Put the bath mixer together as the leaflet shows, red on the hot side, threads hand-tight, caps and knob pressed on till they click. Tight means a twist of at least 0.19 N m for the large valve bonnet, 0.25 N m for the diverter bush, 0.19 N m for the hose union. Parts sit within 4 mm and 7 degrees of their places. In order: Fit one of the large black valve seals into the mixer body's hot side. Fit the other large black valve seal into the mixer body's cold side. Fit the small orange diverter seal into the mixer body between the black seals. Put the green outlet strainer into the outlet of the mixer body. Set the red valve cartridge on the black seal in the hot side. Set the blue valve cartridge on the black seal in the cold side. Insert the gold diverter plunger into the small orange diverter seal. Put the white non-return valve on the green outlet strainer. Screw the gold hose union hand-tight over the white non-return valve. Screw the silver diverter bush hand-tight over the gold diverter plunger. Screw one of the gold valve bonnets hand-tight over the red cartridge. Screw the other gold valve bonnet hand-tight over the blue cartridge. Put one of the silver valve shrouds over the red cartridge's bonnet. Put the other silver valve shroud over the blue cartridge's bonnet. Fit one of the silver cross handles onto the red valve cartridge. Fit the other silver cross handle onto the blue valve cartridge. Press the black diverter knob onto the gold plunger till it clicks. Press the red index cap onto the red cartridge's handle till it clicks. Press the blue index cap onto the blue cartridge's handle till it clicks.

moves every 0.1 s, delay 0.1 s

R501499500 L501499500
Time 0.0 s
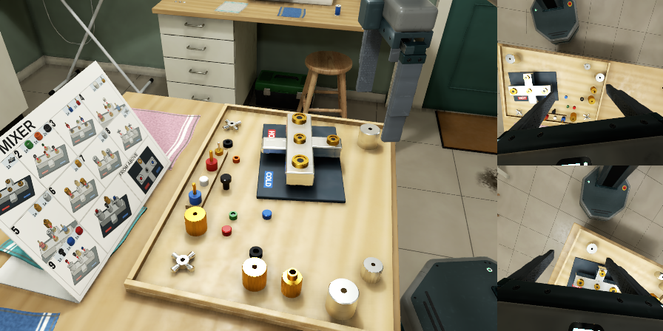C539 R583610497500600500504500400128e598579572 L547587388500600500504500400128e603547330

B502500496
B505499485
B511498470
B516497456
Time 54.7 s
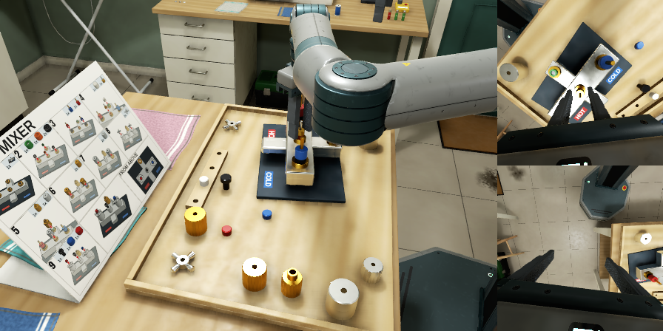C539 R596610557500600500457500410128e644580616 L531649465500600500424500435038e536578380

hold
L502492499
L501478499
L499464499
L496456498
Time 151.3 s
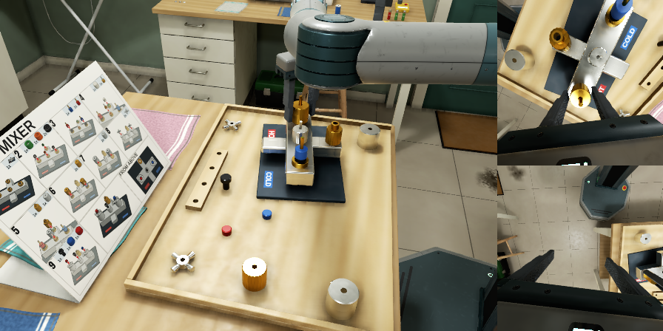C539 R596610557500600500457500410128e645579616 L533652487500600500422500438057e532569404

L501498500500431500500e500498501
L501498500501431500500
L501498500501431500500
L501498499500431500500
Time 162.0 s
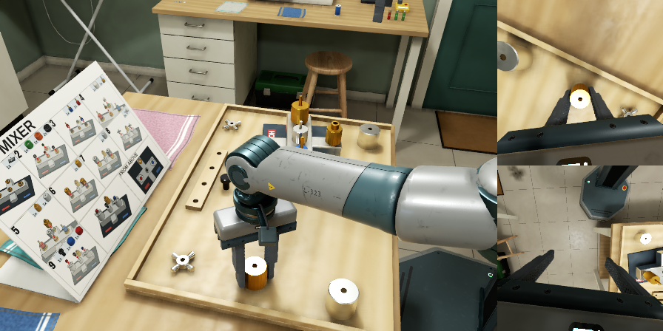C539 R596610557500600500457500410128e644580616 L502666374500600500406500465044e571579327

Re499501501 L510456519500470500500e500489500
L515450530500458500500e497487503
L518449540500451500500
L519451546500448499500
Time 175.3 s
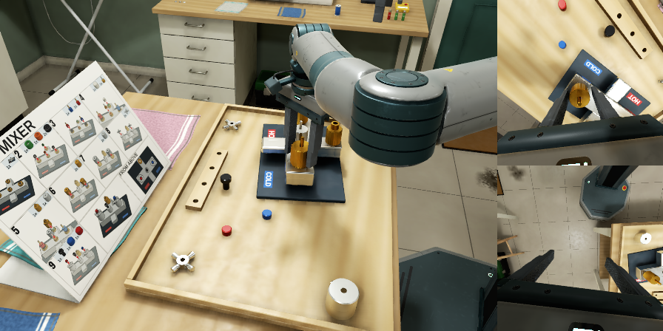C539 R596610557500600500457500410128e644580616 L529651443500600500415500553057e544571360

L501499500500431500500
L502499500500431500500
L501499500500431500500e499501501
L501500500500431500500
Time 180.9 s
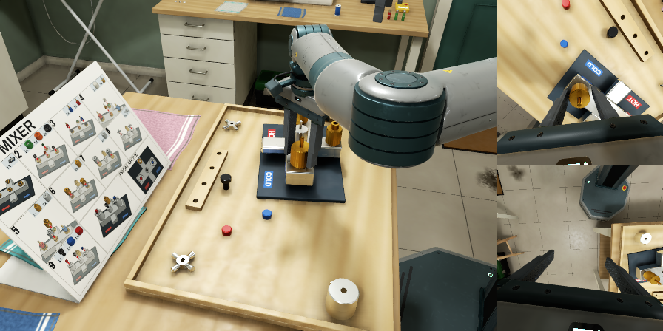C539 R596610557500600500457500410128e644580616 L529651443499600500413500549057e544571360

L501498500500431500500
L502499500500431500500
L502499500500431500500e499499501
L502499500500431500500
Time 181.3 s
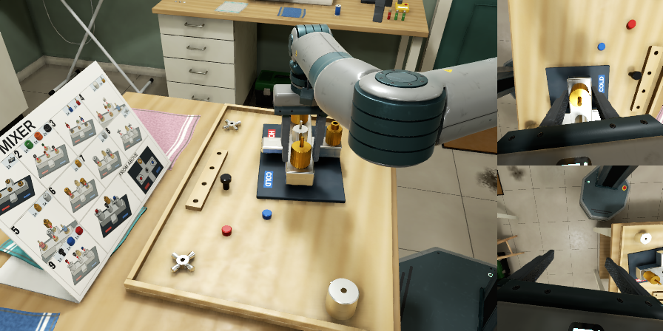C539 R596610557500600500457500410128e644580616 L529651443500600500403500478057e544571360

L501499501500431500500
L501499501500431501500
L501499501500431501500e499499501
L501499500500431501500
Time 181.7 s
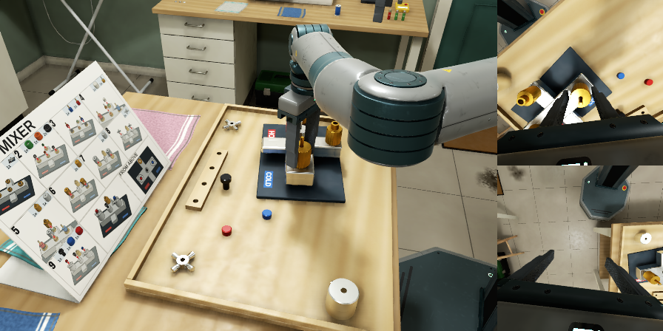C539 R596610557500600500457500410128e644580616 L529651443499600499452499412057e544571360

L501499500501431500500
L502499500501431500500
L502499499501431500500e500500500
L501499500500431500500
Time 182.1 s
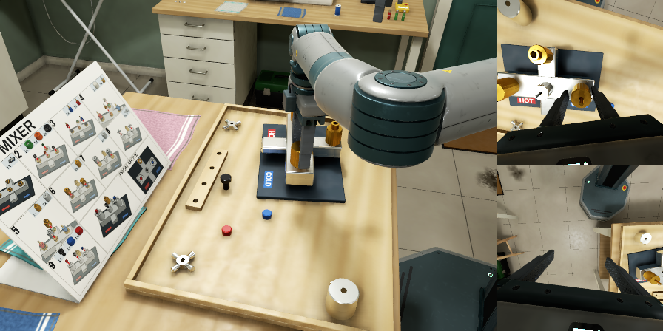C539 R596610557500600500457500410128e644580616 L529651443500600500534500406057e544572360

L501499500500431500500
L501500500500434500500e499499501
L501500500500469500500
L501499500500515500479
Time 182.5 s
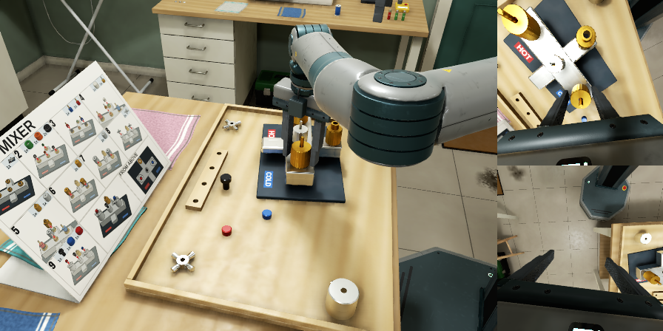C539 R596610557500600500457500410128e644580616 L529651443500600499588500453057e544571360

L501499500500550500500
L501499499500565500500e499500502
L500499500500569500500
L500499500500570500500
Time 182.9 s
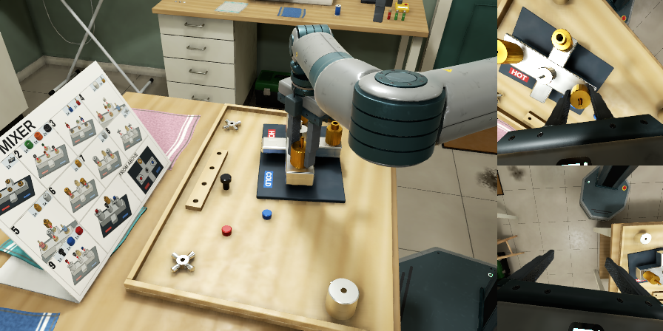C539 R596610557500600500457500410128e644580616 L529651442500600499529499404044e544571360

L499498500500570500500
L499498501500570500500e499499502
L499498501500569500500
L500499502500569500500
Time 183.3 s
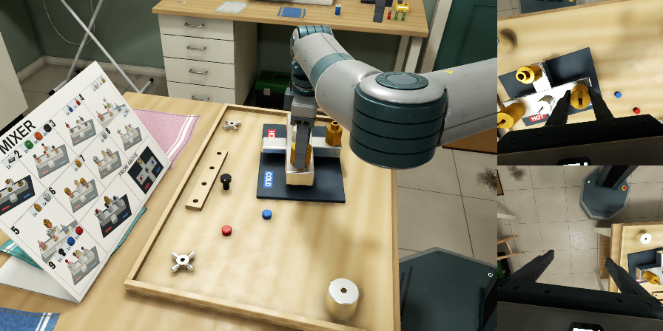C539 R596610557500600500457500410128e644580616 L529651442500600500457500410044e544571360

L500499502500570500500e499499502
L500499502500570500500
L500499503499570500500
L500499503499570500500e497500505
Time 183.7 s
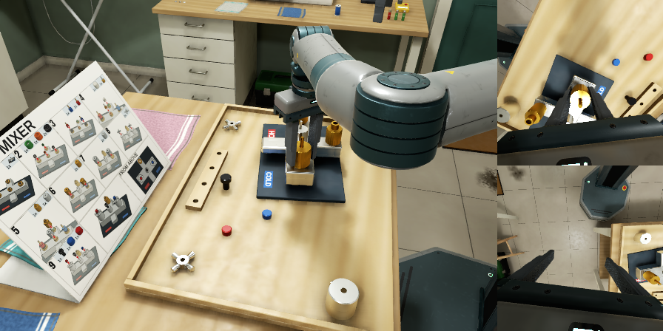C539 R596610556500600500457500410128e644580615 L529651442500600500404500473044e545572359

L500499503499570500500
L501499503500570500500e498498504
L501499503500569500500
L502499503500569500500
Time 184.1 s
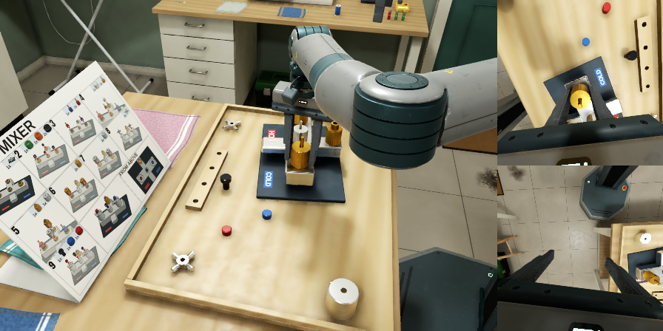C539 R596610556500600500457500410128e644580616 L529651442500600500416500554044e544571360

L502499503500570500500e498499504
L503499503500570500500
L503499503499570500500
L503499502499570500500
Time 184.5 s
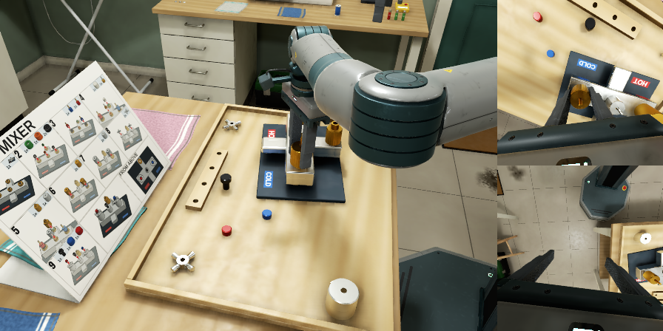C539 R596610557500600500457500410128e644580616 L529652442500600500485500599044e544571360

L503499502499570500500e498500503
L503499501499570500500
L503499501499569500500
L503499500499540500500e498498504
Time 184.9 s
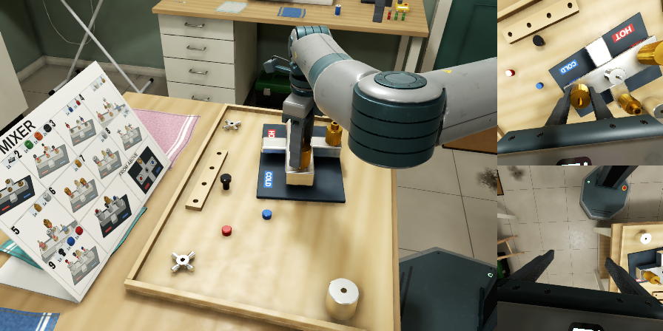C539 R596610557500600500457500410128e644580616 L529652443500600500570500571044e544572360

L503499500499495500500
L503499500499456500514
L503499500500438500513
L503499501500432500500e498499504
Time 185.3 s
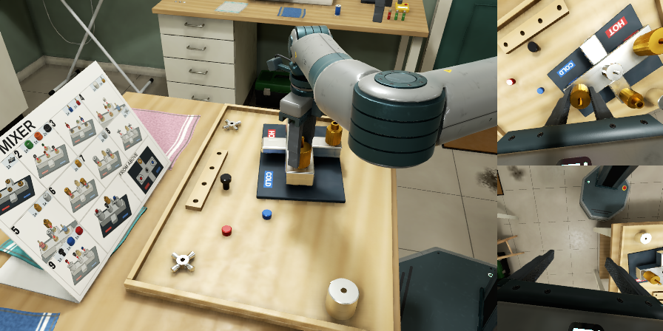C539 R596610557500600500457500410128e644580616 L529652443500600500530500595057e544572360

L501499500500431500500
L500499499499431500500
L500499499500431500500e499500502
L501499499500431500500
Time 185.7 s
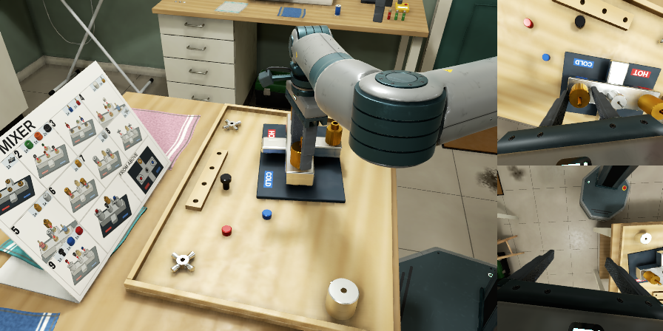C539 R596610557500600500457500410128e644580616 L529652443500600500458500591057e544571360

L501499500500431501500
L501499500500431500500e498501504
L501499500500431500500
L501498500500431500500e499497502
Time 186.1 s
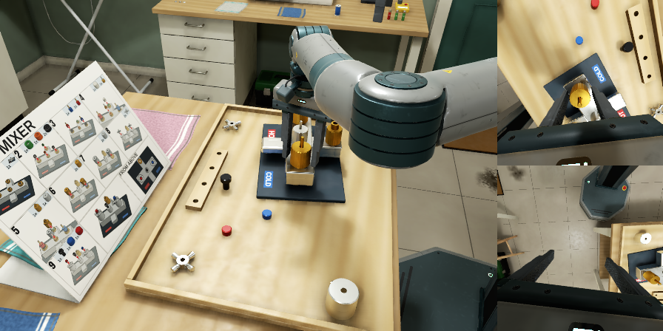C539 R596610557500600500457500410128e644579616 L529652443500600500402500518057e544571360

L501499500500431500500
L501498501500431500500
L501498501500431500500
L501499500500431500500e498500504
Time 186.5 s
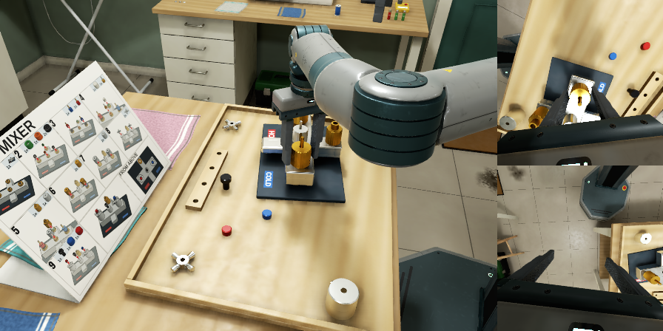C539 R596610557500600500457500410128e644580616 L529651443500600500422500438057e544572360

L501499499500431500500
L501499500500431501500
L501499500500431501500e499499502
L501499500500431501500
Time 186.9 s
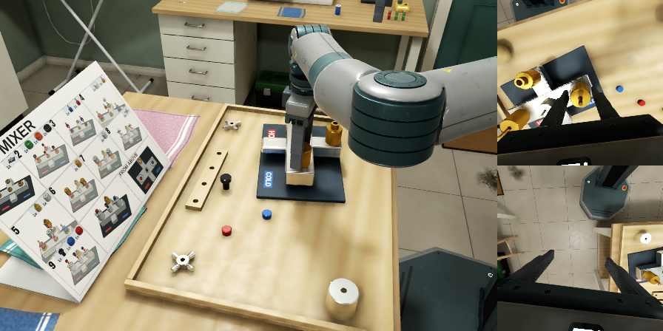C539 R596610557500600500457500410128e644580616 L529651443499600499484499401057e544571360

L501499500501431500500
L501500500501431500500e499502502
L501500500501431500500
L501500500500431500500
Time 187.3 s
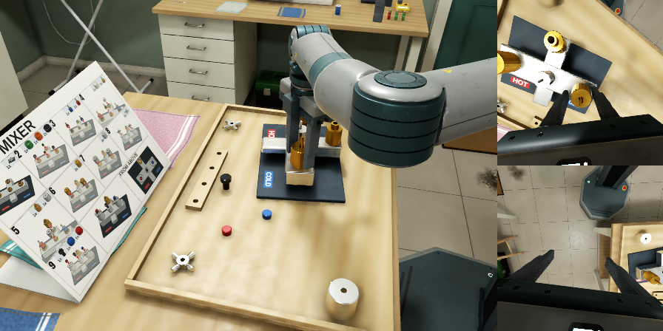C539 R596610557500600500457500410128e644580616 L529652443500600500571500430057e544572360

L502500500500441500500e499500501
L502499500500464500500
L501499500500484501500
hold
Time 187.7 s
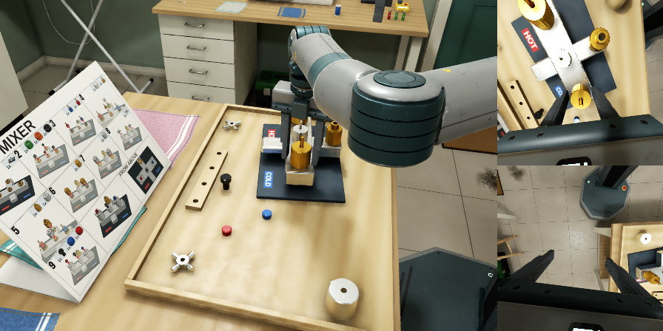C539 R596610557500600500457500410128e644580616 L529652443500600499594500465057e544571360

hold
hold
L502499500500523500479
L502499500500545500500
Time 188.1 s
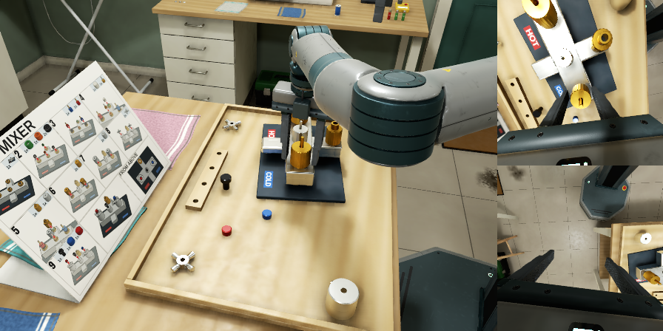C539 R596610557500600500457500410128e644580616 L529652443500600499588500453045e544571360

L501499500500560500500e499499503
L500499500500564500500
L500499500500565500500
L500499501500565500500
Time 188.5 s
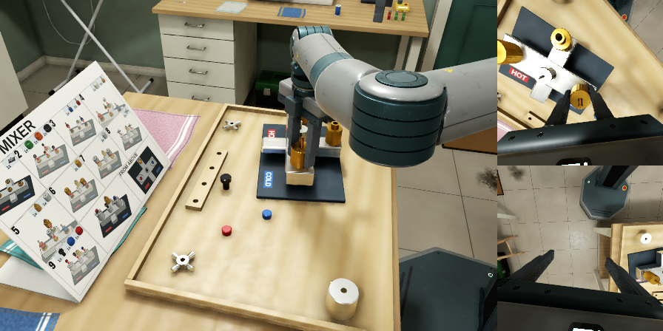C539 R596610557500600500457500410128e644580616 L529652442499600500540500408045e544572360

L500498501500565500500e499499502
L499498501499565500500
L499498501499565500500
L499498501499565500500e498498504
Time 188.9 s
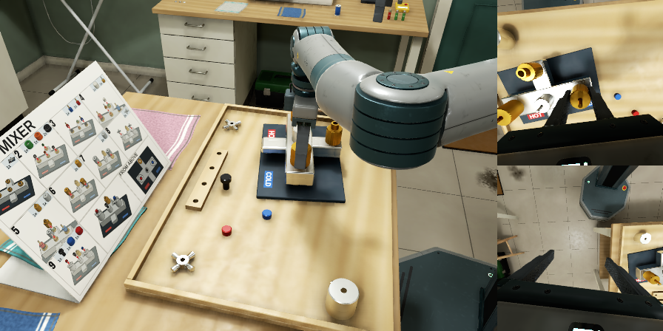C539 R596610556500600500457500410128e644580615 L529652442499600500453500412045e545572359

L499498501499566500500
L499498502499563500500
L500498502499552500500
L500498502499539500500
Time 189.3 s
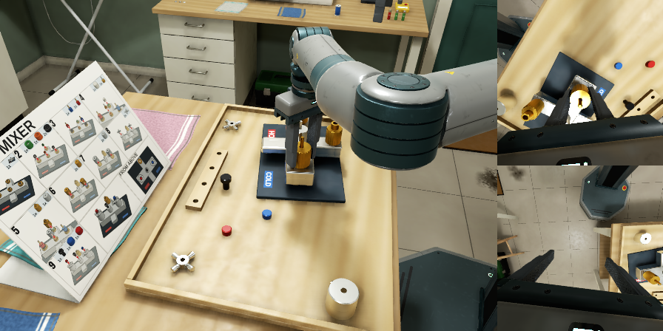C539 R596610556500600500457500410128e644580615 L529652442500600500409500458045e545572359

L500498502499530500500e497497506
L500498502499526500500
L501498502499525500500
L501499502499525500500
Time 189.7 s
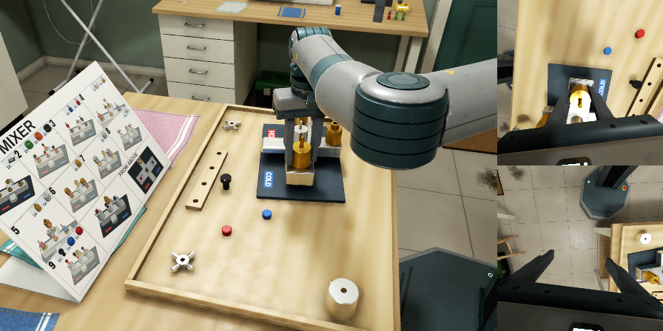C539 R596610557500600500457500410128e644580616 L529652442500600500400500491045e545571359

L501499502499525500500
L501498502499525500500
L501498502499525501500
L501499503499525501500
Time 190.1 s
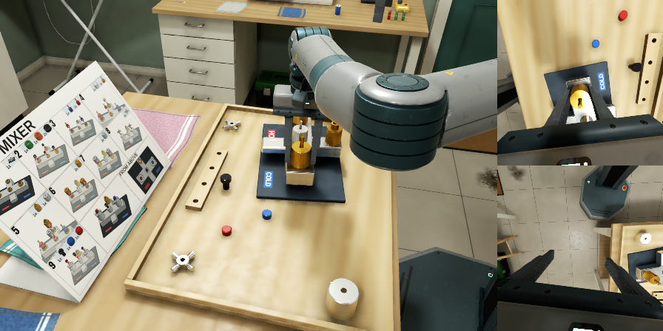C539 R596610557500600500457500410128e644580616 L529652442500600500402500522045e545572359

L501498503499525501500e497496506
L501498503499525501500
L501498503499525501500
L502498503499525501500
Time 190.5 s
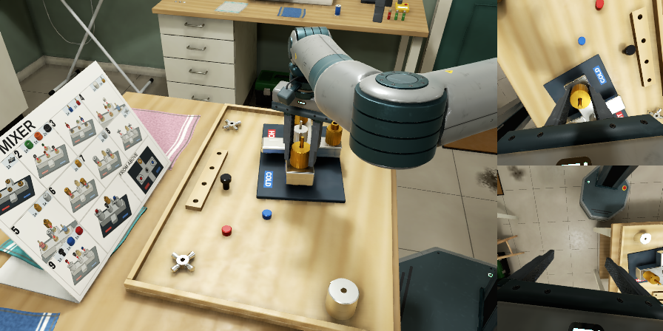C539 R596610556500600500457500410128e644580616 L529652442500600500414500550045e545571360

L502498503499526501500
L502498503499526501500
L502498503499525501500
L502498503499525501500
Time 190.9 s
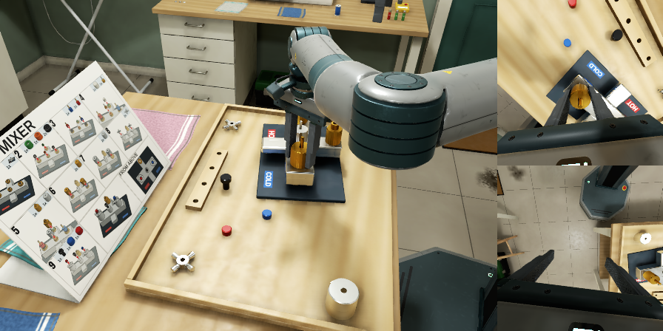C539 R596610556500600500457500410128e644580616 L529652442500600500436500577045e544572360

L502498502500525501500
L502498502500526500500
L502498502500526500500e498496505
L502498501500525501500
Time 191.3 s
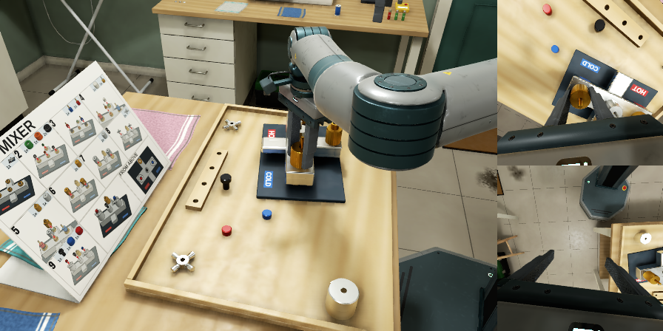C539 R596610557500600500457500410128e644580616 L529652442500600500458500591045e544572360

L502498501500520501500
L501499500500500500500
hold
hold
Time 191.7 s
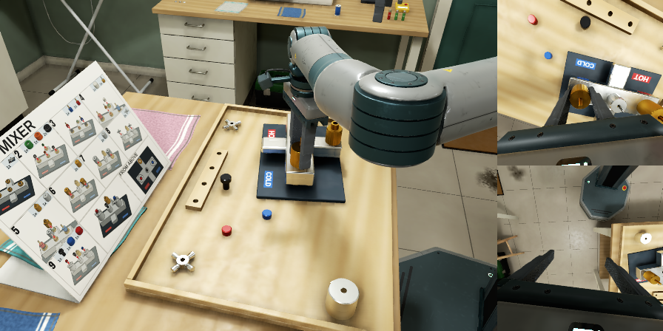C539 R596610557500600500457500410128e644580616 L529652442500600500468500595045e545571360

hold
hold
L501499501500499500517
hold
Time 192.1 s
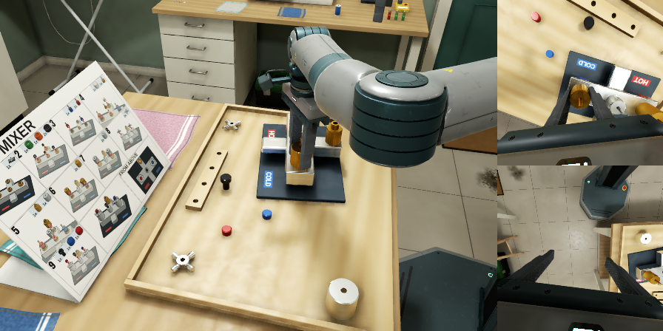C539 R596610557500600500457500410128e644580616 L529652442500600500466500594062e545571360

hold
hold
L502499499
L502488499
L503471499
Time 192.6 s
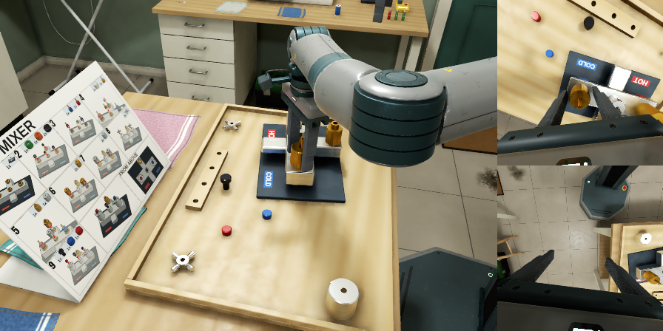C539 R596610557500600500457500410128e644580616 L529651442500600500465500594062e545571360

L503453500
L503442501
L512447510e498475510
L525461523e493475519
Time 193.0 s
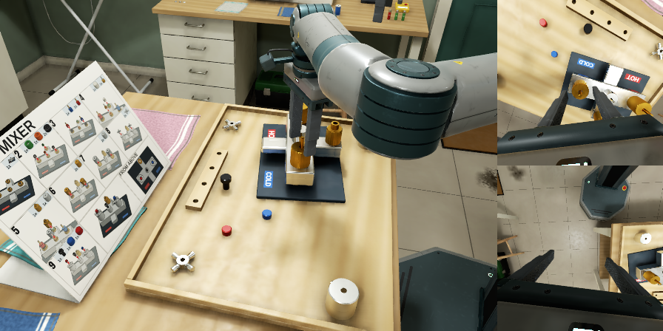C539 R596610557500600500457500410128e644580616 L530634443500600500465500594062e546564359

L541480536
L553495544499500500504
L560507547
L562516548
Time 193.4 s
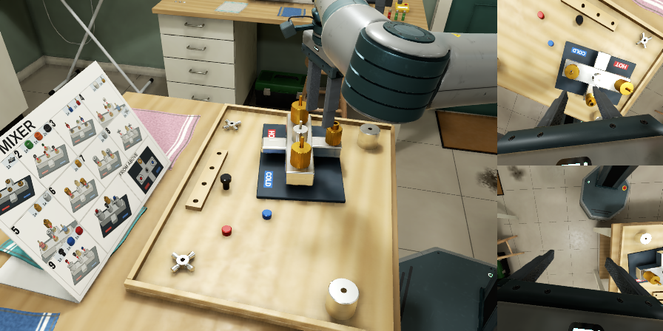C539 R596610557500600500457500410128e644580616 L544629455499600500465500594066e540558373

L562523547e480500565
L561528546501500499500
L557535543
L554542539501500499505
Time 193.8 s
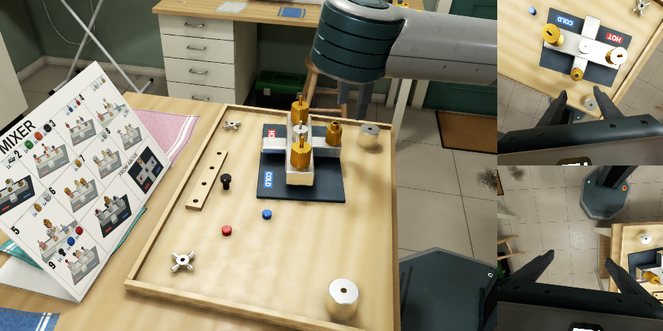C539 R596610557500600500457500410128e644580615 L565638471499600499465501594066e534559397

L542544530
L527541519501500499497
L512529509
L505516502
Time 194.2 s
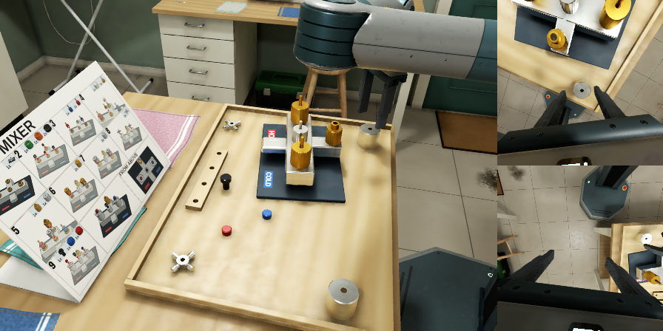C539 R596610557500600500457500410128e644580616 L579653481500600499465501594068e532569414

hold
hold
hold
hold
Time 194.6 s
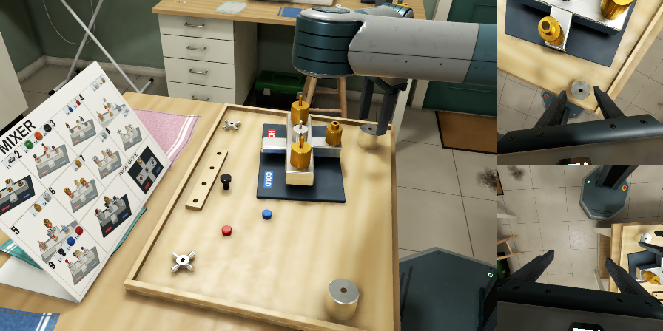C539 R596610557500600500457500410128e644580616 L579655482500600500465500594068e532570414

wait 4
L500499499
hold
hold
hold
L500512499
L499523500
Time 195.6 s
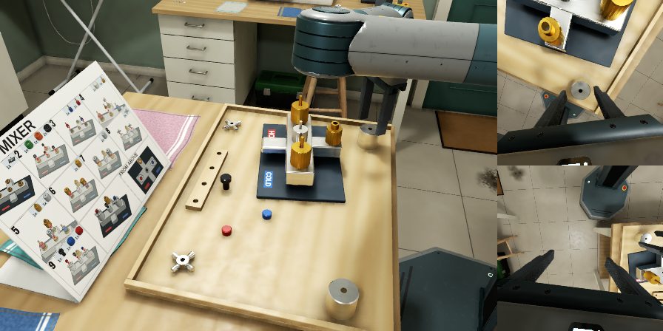C539 R596610557500600500457500410128e644580616 L579655482500600500465500594068e532571414

L500527500
L500523500
L501513500
hold
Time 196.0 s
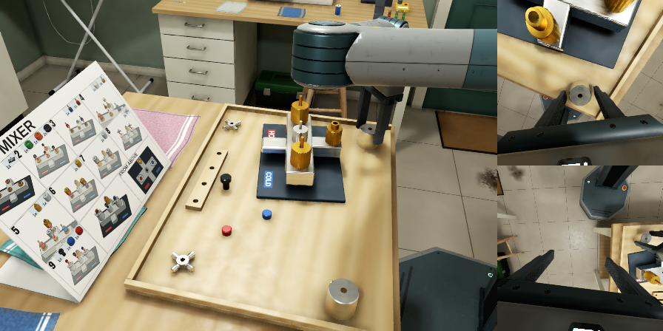C539 R596610557500600500457500410128e644580616 L579665482500600500465500594068e531577414

L501501499
L501500499
hold
L501499499500500500474
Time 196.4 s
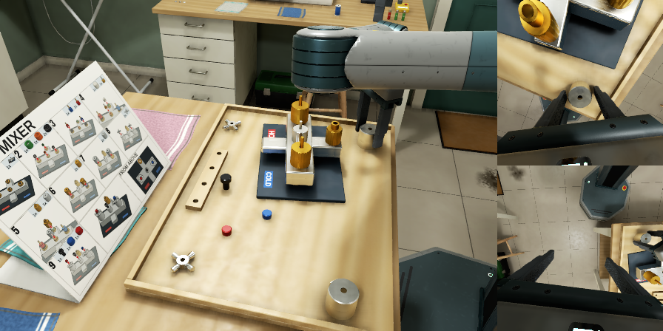C539 R596610557500600500457500410128e644580616 L579665482500600500465500594068e531578414

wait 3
L500499499
hold
hold
L497482499e500483496
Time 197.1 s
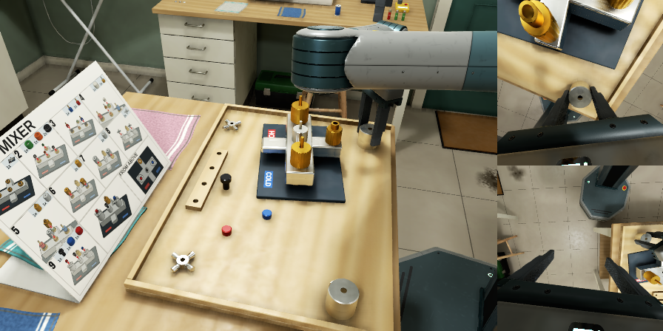C539 R596610557500600500457500410128e644580616 L579665482500600500465500594051e531578414

L491464500
L478446501
L465439502
L454437503
